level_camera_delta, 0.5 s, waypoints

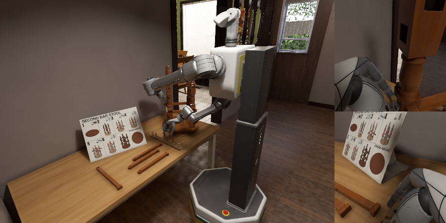R -32 737 1294, -29 82 -49, -87 -1 50, 14, tips 15 29 134, 16 71 135, 7 47 80, -11 43 71. L -44 579 1662, 57 82 7, 8 3 -100, 1, tips 17 -38 133, 17 -62 135, 7 -48 68, -11 -46 60. Base. Camera 1411, -2 39 92, 100 4 0

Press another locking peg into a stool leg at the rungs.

R500500500500500500501t500500500i500500501m500500500r500500500 L500509500t502475490i505525488m500501500r500501500 B500500500
